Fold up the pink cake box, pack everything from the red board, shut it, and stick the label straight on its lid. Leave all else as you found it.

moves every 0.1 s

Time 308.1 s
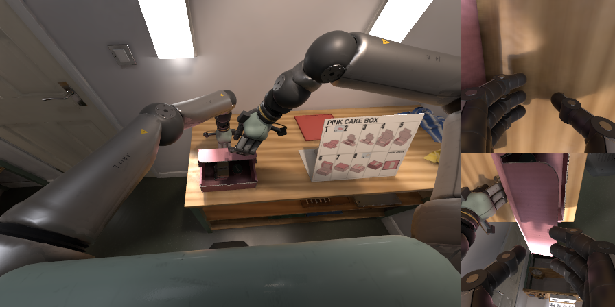C554 R502596335458590512504515401029t500476645i523522647m500522647r477522647e607536311 L489663380500600500492500600029t500525644i523477646m500478646r477478646e456562318 E496554

R491494505506500482500e454457518
R494495504505501485500e462460510
R497495503505502488500e469466504
R498496503504502491500e473470500
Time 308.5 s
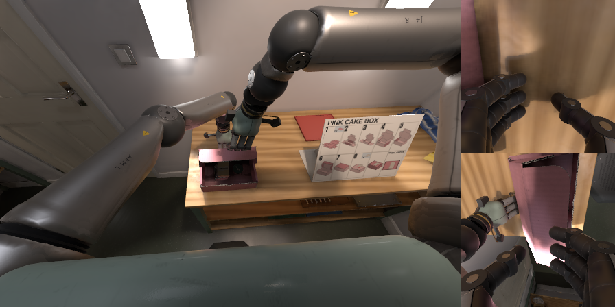C554 R501595337477595520506521402029t500476645i523522647m500522647r477522647e591520317 L489663381500600500492500600029t500525644i523477646m500478646r477478646e457563318 E496554

R497496503504501491500e473471499
R496496504505501491500e470472498
R495497504506502491500e468473496
R494498505506502491500e466474495
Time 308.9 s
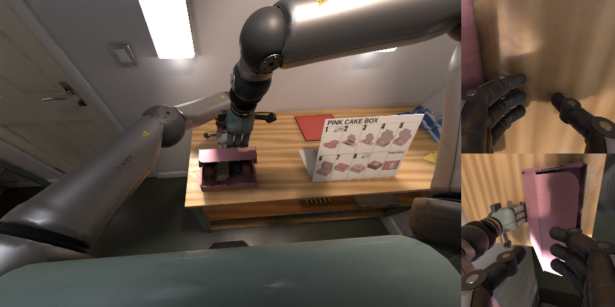C554 R500594340491596527507528404029t500476645i523522647m500522647r477522647e579507315 L489664381500600500492500600029t500525644i523477646m500478646r477478646e457563318 E496554

R495500506505502491500e466476494
R497509508503501494500e475487497
R499517509e486502503
R500513506
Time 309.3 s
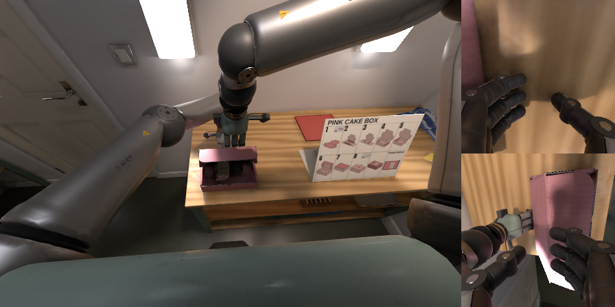C554 R499597344498595531508531405029t500476645i523522647m500522647r477522647e569501314 L489663381500600501492499600029t500525644i523477646m500478646r477478646e458563318 E496554

R500505502
hold
R499499497501500500500
L498499497
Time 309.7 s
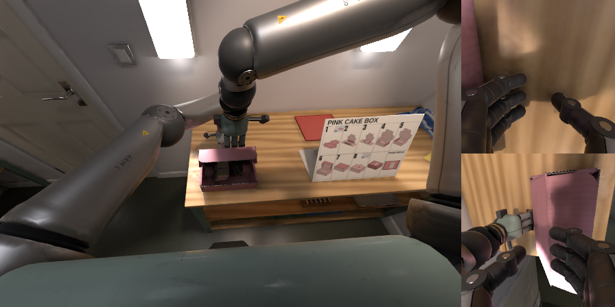C554 R499599344498595531508531405029t500476645i523522647m500522647r477522647e568502314 L489663381500600501492499600029t500525644i523477646m500478646r477478646e457563318 E496554

hold
hold
hold
L499499497
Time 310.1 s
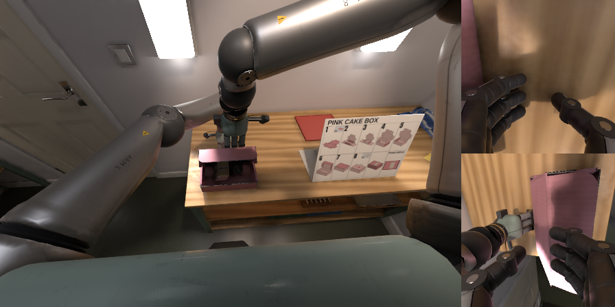C554 R499599344498595531508531405029t500476645i523522647m500522647r477522647e568502314 L489664381500600500492500600029t500525644i523477646m500478646r477478646e457563318 E496554

L499499496
hold
hold
hold
R500501500t500497500i500503500m500503500r500503500 L499499496t500498500i500503500m500503500r500503500
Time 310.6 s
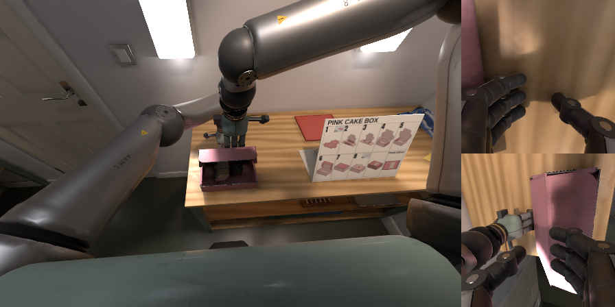C554 R499599344498595531508531405029t500476645i523522647m500522647r477522647e568502314 L489664380500600501492500600029t500525644i523477646m500478646r477478646e457563318 E496554

R499503500t500494500i500507500m500507500r500507500 L500499494t500494500i500504500m500504500r500505500
R499504500t500490500i500510500m500510500r500510500 L500499494t500491500i500504500
R499504500t500489500i500511500m500511500r500511500 L500499494t500494500i500504500m500504500r500505500
R500504501t500490500i500510500m500510500r500510500 L500499494i500504500m500504500r500505500
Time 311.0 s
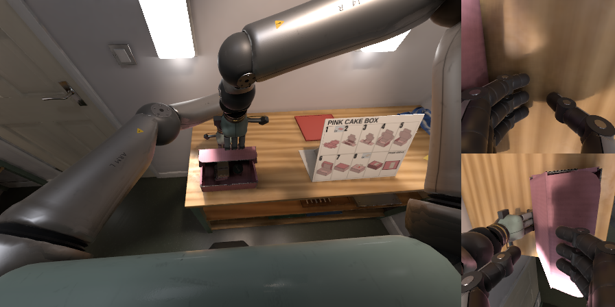C554 R499601345498595531508531405046t500468645i523531647m500531647r477531647e568503315 L489664379500600501492500600019t500518644i523481646m500482646r477483646e454562319 E496554

R500504500t500493500 L500499495t500497500i500504500m500504500
R500503500 L500499495t500500501i500501500m500499500r500500499
R500504499 L500499495t500496499i500501499m500501499r500501499
R501507493 Lt500499500i500502500m500502500r500501500
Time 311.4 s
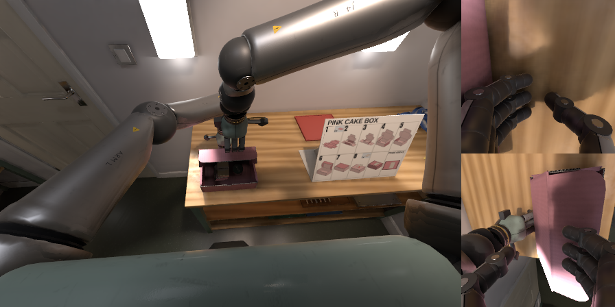C554 R499603345498595531508531405058t500462645i523537647m500538647r477537647e567504316 L490664377500600500492500600014t500517645i523484646m500484646r477486646e452562319 E496554

R501510486501500500500 L499499497i500501500m500501500r500500501
R501511483502500500500 Lt500496499i500502500m500501500r500502500
R501511483502500500500 Lt500493497i500504499m500503499r500504499
R500512484502500500500 Lm500503499
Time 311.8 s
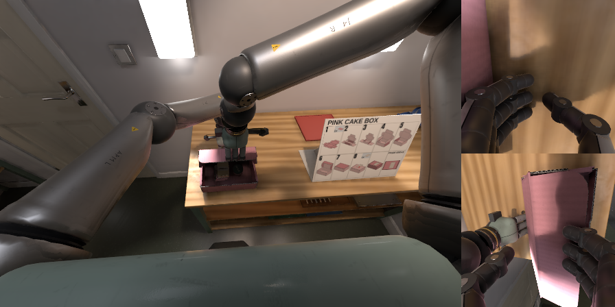C554 R500608339497594533508533406058t500461645i523538647m500537647r477538647e566505317 L490664377500600501492500600009t500513643i523487646m500486646r477487646e452562319 E496554

R500514485503500500500 Lt500495498i500503499m500503499r500503499
R500516488504500500500 Lm500502500
R500518491504500501500e488507505 Lt500505503i500498501m500498501r500497501
R500519493505500501500e487509506
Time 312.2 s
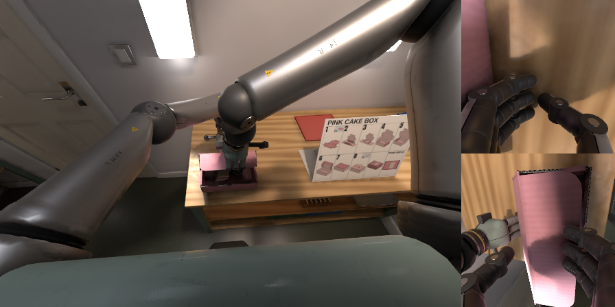C554 R500615335497593538507538408058t500461645i523538647m500537647r477537647e562508319 L489664377500600500492500600003t500509642i523489645m500489645r477490645e452562319 E496554

R500520495506500500500e485512507 Lm500498501
R500520498506500500500m500501500e485514507
R500520500506500500500
R500519502506500500500m500500499
